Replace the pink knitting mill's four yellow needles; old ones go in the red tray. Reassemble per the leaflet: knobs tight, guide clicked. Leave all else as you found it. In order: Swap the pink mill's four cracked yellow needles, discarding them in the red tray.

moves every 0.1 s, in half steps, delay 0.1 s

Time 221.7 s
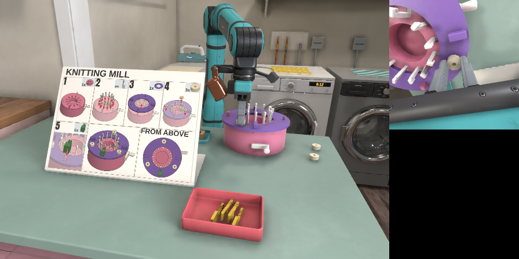C520 R536573465500600500477500403024

R499498502500570500500
R499498503500570500500
R498498501502562499500
R498498501502540499500
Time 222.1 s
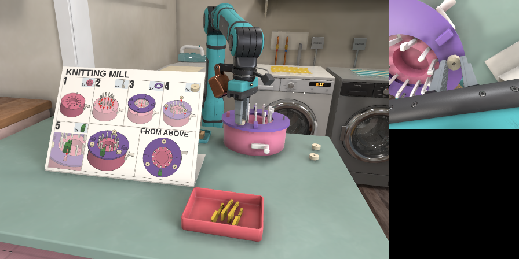C520 R536573465500600499438500422024

hold
R499498501500506500500
hold
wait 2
R499498501499522501500
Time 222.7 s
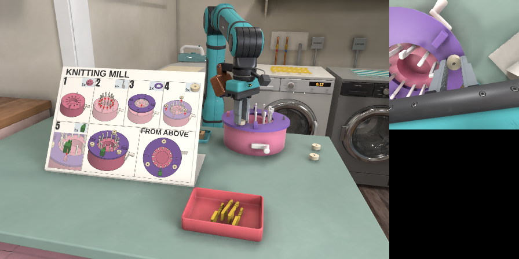C520 R536573465500600500429500430024

R499498501499540501500
R499498501500536500500
R499498502500520500500
hold
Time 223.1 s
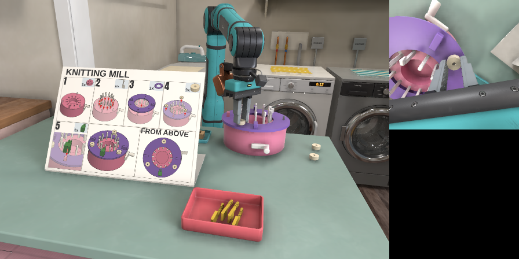C520 R536573465500600500419500442024

hold
hold
R499498502498504499515
R499498502498502499508
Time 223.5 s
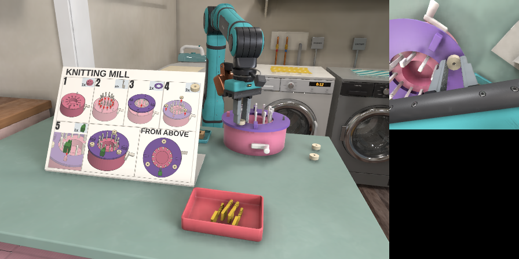C520 R536573465500600500418500443024

hold
hold
R501490503
R501478503
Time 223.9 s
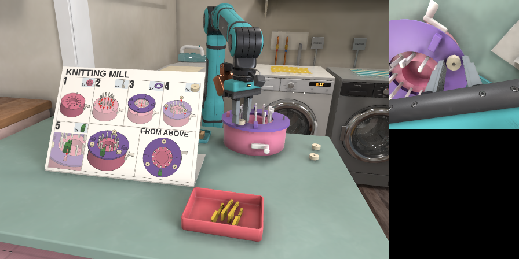C520 R536573465500600500417500444032

R501460503500498500500
R503442502500494500500
R514442505500476500500
R531458505500448500500
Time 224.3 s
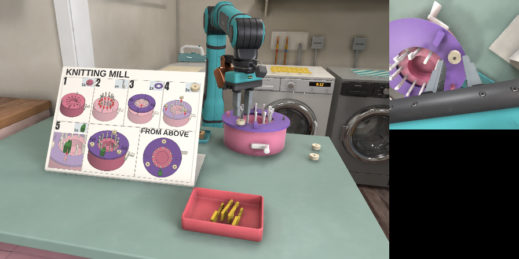C520 R536567465500600500418500443032

R548478506500420500500
R561490507500402500500
R566496508500392500500
R568498509500390500500
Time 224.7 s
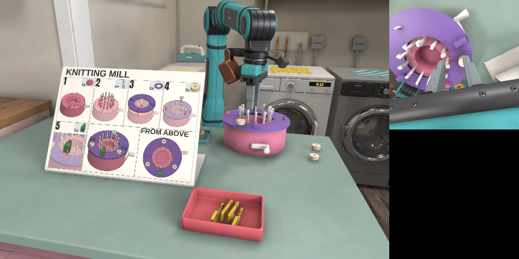C520 R545561466500600500458500409032

R568498507500388500500
R568498509500388498500
R570498509498388498500
R567498510498388498500
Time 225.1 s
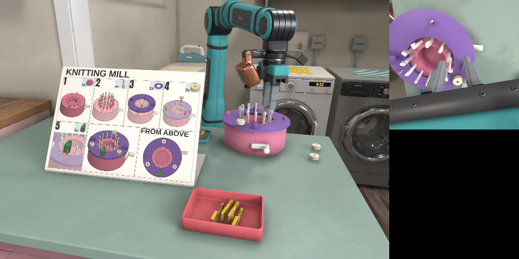C520 R558561467500600501529501404032

R567500510498388499500
R567504509500388500500
R568510508500388500500
R567516509500390500500
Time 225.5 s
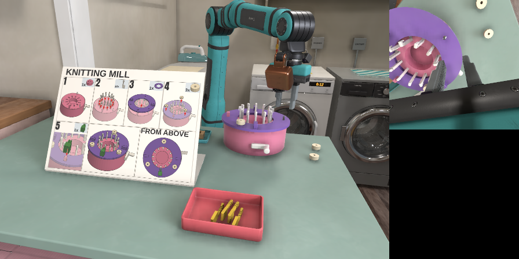C520 R571562468499600500585501447032

R567526509499392498500
R565534510499392498500
R563544509500394498500
R562554510500396498500
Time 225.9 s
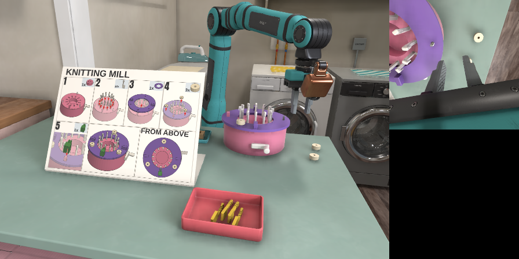C520 R584568470499600500599501515032

R560560508500402498500
R556560506501406498500
R551556506500416500500
R542548507500428500500
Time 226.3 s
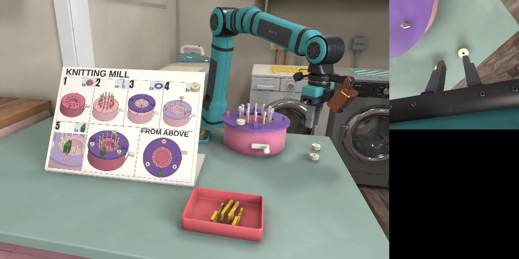C520 R594578471500600500576500565032

R529540506500450500500
R515532504500472497500
R505522501
R501510502499498498500
